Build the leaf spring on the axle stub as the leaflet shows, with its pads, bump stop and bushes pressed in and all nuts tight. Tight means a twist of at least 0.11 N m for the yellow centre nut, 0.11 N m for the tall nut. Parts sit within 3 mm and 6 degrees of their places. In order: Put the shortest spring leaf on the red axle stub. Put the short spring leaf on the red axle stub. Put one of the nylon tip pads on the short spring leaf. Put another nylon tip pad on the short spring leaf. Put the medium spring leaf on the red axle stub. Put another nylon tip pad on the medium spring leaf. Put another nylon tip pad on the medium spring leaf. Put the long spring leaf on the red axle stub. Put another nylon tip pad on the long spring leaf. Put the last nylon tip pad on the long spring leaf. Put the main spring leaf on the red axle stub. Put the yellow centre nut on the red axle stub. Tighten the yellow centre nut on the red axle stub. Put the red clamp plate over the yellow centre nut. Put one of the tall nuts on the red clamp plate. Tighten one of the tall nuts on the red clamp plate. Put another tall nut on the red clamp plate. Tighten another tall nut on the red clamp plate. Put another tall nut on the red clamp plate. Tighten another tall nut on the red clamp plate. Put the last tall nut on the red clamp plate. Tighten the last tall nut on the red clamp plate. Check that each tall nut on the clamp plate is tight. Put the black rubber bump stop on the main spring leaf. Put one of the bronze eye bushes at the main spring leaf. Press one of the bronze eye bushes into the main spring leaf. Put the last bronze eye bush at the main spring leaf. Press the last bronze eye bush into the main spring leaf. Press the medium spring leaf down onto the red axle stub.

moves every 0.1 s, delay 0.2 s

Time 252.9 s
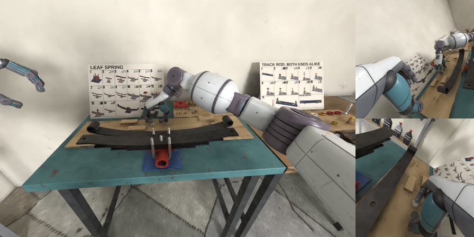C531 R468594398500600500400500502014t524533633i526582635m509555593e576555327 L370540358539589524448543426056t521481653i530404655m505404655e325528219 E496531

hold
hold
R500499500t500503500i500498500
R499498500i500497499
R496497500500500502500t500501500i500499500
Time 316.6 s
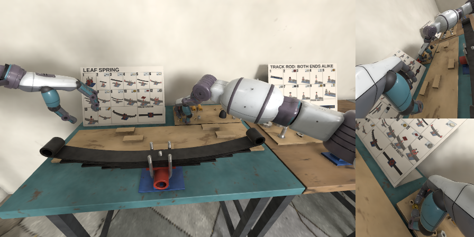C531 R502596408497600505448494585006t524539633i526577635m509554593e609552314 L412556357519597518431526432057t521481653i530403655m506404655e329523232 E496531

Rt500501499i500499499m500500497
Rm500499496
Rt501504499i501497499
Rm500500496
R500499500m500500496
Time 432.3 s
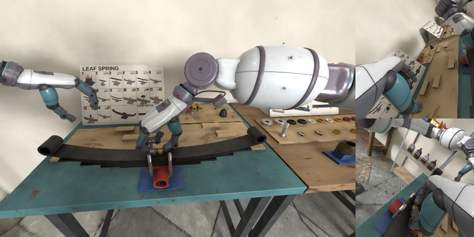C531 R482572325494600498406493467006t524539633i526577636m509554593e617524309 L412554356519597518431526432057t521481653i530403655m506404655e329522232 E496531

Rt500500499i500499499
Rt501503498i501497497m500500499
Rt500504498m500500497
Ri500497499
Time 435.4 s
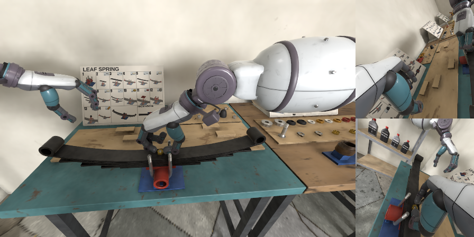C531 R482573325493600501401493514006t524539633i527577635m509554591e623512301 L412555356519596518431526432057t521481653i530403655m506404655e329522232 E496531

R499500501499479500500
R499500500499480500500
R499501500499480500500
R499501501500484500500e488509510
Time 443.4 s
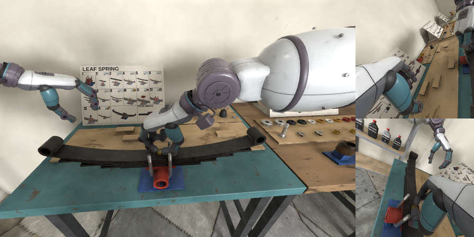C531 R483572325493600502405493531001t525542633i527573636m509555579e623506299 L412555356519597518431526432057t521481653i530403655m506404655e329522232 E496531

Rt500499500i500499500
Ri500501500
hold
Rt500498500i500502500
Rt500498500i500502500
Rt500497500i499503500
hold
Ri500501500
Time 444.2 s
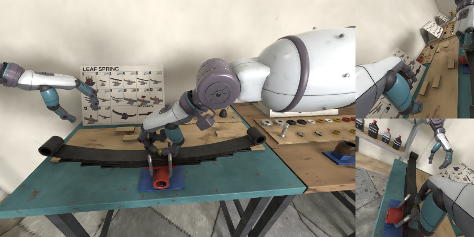C531 R482573324493600502405493531005t525540633i527576636m509555579e623506299 L412555356519597518431526432057t521481653i530403655m506404655e329522232 E496531

hold
R500501501500496500500
R500500501500488500500e499507503
R500500501500483500500i500501499m500499503
R499499501500481500500t500501500m500500507
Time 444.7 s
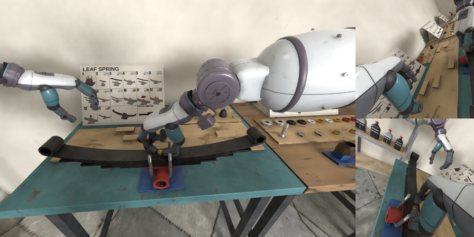C531 R483573325493600502404493526007t525538633i526577637m509555579e623507299 L412555356519596518431526432057t521481653i530403655m506404655e329522232 E496531

R499500500500481500500i500500499m500501509
R499500500499481500500t499501500m500500508e494517510
R499500500499481500500t499501500m500500507
R499500501500481500500
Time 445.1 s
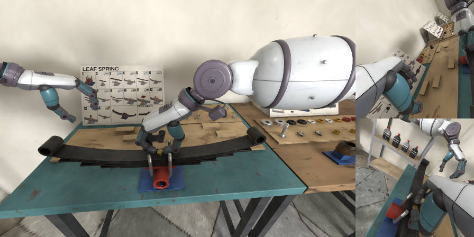C531 R482572325493600500400493499007t525539633i526578635m509555587e622513302 L412555356519597518431526432057t521481653i530403655m506404655e329522232 E496531

R499501501500481500500e488514512
R498501501499481500500m500500501
R498500500499485500500
hold
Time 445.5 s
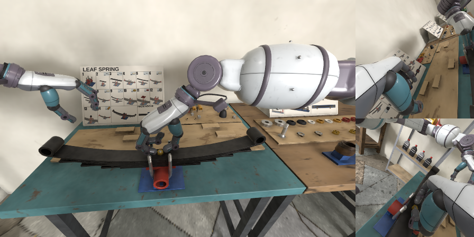C531 R482573325493600498404493472006t524539633i526577635m509554592e619520306 L412555356519597518431526432057t521481653i530403655m506404655e329523232 E496531

hold
R500500500500500499500
hold
hold
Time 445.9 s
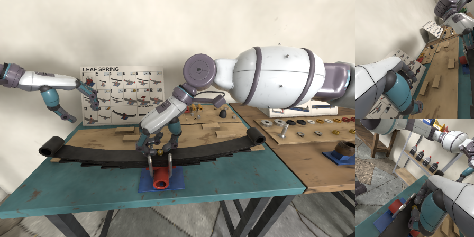C531 R482573325493600497408492462006t524539633i526577635m509554592e616523309 L412555357519597518431526432057t521481653i530403655m506404655e329523232 E496531

Rt500501500
Rt499500500i500498500
Rt499500500i501495500
Rt500499500
Ri500495500
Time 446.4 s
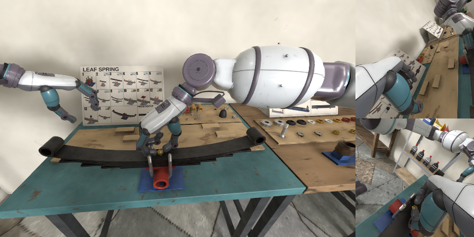C531 R482573325494600497408493462005t524539633i526576635m509554592e615523309 L412555357519597518431526432057t521481653i530403655m506404655e329523232 E496531

Ri500495500
Rt500506498i500496498m500500499
Rt501510496i502493495m500499496
Rt501514494i502489493
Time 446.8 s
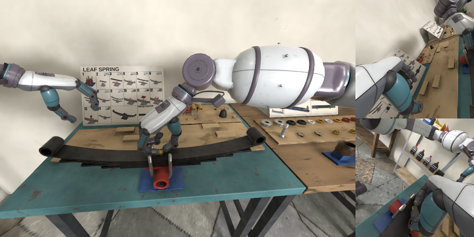C531 R482573325494600497408493462004t524538633i527572636m509554592e616523309 L412555357519596518431526432057t521481653i530403655m506404655e329523232 E496531

Rt501511495i502490494m500500496
Rt500507497i501492496m500500496
R500501500500501500500m500500496
R500501501500508500500m500500496
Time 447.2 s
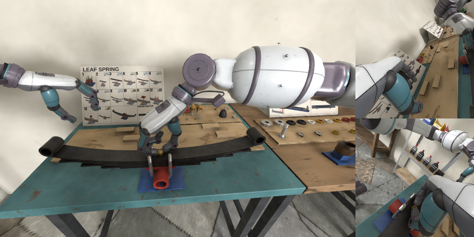C531 R482573325494600497408493462003t525540633i527573636m509554588e615523309 L412555357519597518431526432057t521481653i530403655m506404655e329523232 E496531

R500501501500515500500t501508497i502491495m500500496e510488491 Le500501500
R501500500500518500500t501510496i502490494m500500496
R501500500500519500500t501512495i503488493m500500497
R501500499500519501500t502514494i503486492m500501497
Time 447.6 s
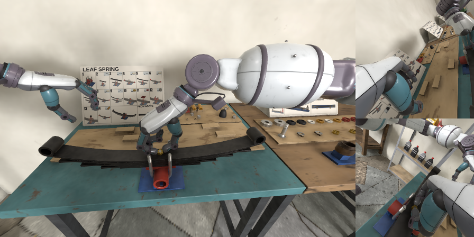C531 R482573325494600498403493476003t525540633i527573636m509554582e617520307 L412555356519596518431526432057t521481653i530403655m506404655e328522232 E496531

R501500499500519501500t502516493i503485491e511481487
R501500499500519500500t502517492i502483490m500502499
R501500499501519500500m500501499
R502500499501519500500
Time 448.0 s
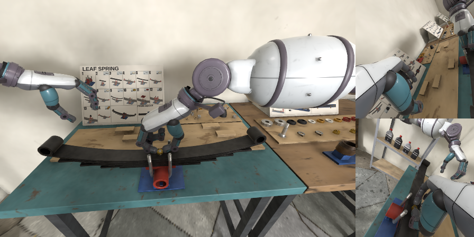C531 R482572325493600499400493503003t524540633i528573636m509555579e622513302 L412554356519597518431526432057t521481653i530403655m506404655e328522232 E496531

R502500500500518501500
R501500500500511500500e502495497
hold
R501501500500501500500
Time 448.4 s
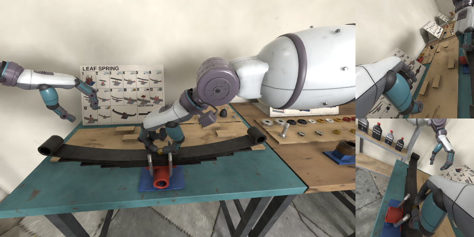C531 R482572325493600501405493529003t524540633i527573636m509556578e623505299 L412554356519596518431526432057t521481653i530403655m506404655e329522232 E496531

hold
hold
Rt502513494i502487492
Rt501504498i501495498
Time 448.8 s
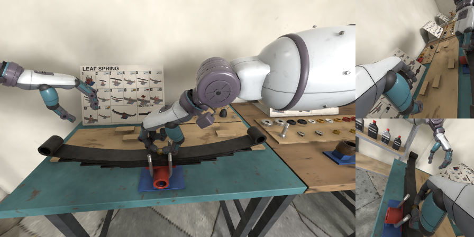C531 R482572325493600502405493531003t524540633i527573636m509556578e623505299 L412554356519596518431526432057t521481653i530403655m506404655e329522232 E496531

Rt500499500i501500500
Ri500501500
Rt500498500
Ri500502500
R500500500t500498500i500503500
Rt500499500
R500500500500498500500t500501500i499502500m500499503
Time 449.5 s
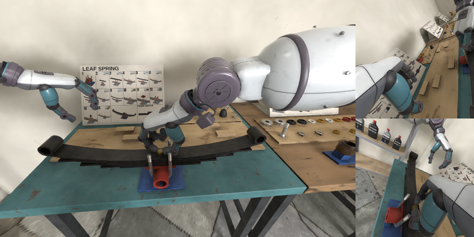C531 R483572325493600502405493531006t524539633i527575636m509556578e623505299 L412554356519597518431526432057t521481653i530403655m506404655e329522232 E496531

R500500500500492500500t500501500m500499507
R500500500500486500500m500501508
R499501500500482500500i500500499m500500508
R499501501500481500500m500500507e497516508
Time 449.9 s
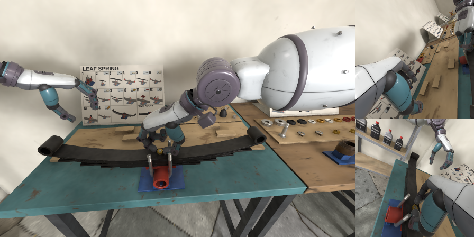C531 R483572325493600501404493526006t524539633i526577636m509555581e623506299 L412554356519596518431526432057t521481653i530403655m506404655e329522232 E496531

R499501501500481500500m500499506
R499500500500481500500
R499499500499481500500e491516511
R499500500499481500500 Le500497499
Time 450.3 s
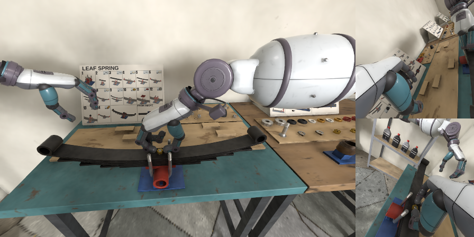C531 R482572325493600500400493499006t524539633i526577635m509555591e622513302 L412554356519597518431526432057t521481653i530403655m506404655e329522232 E496531

R499501500499481500500
R499500500500482500500
R500502500500489499500
R500500501500496499500
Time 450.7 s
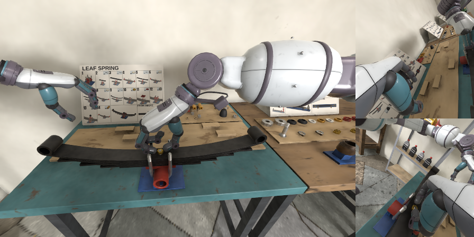C531 R482572324493600498404492472006t524539633i526577635m509554593e618519306 L412554356519596519431526433057t521481653i530403655m506404655e329521232 E496531

hold
hold
Rt500502500i500498500
Rt500505500i500495500
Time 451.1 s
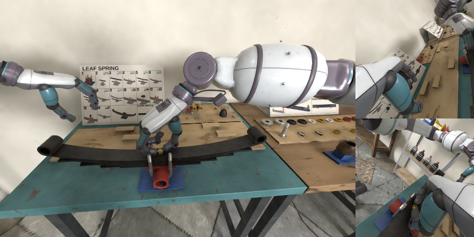C531 R482572324493600497408493462006t524539633i526577635m509554593e616521309 L412554356519597518431526432057t521481653i530403655m506404655e329522232 E496531

hold
Rt500499500i501495500
Rt500502498i500497498
Rt501503498i501496498m500500498
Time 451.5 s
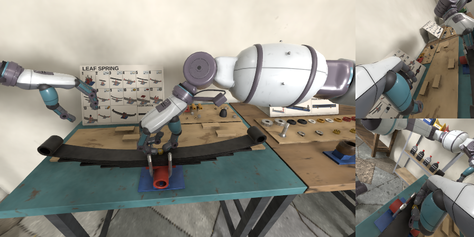C531 R482572324494600497408493462002t524541634i527574636m509554593e616521309 L412554356519597518431526432057t521481653i530403655m506404655e329522232 E496531

Rm500500497
Rt500505499m500500497
R500501500500501500500t500505498m500500497
R500501500500508500500t500506498i500496498
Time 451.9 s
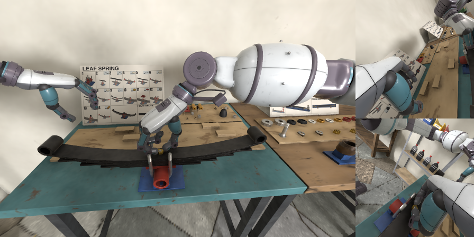C531 R482572324494600497408493462003t524540633i527573635m509554590e616521309 L412554356519597518431526432057t521481653i530403655m506404655e329522232 E496531

R500501501500515500500
R500501500500518500500t501507497i501495498m500500498e511485489
R501501500500519500500i501494498
R501500499500519500500t502507497i501493497m500500498
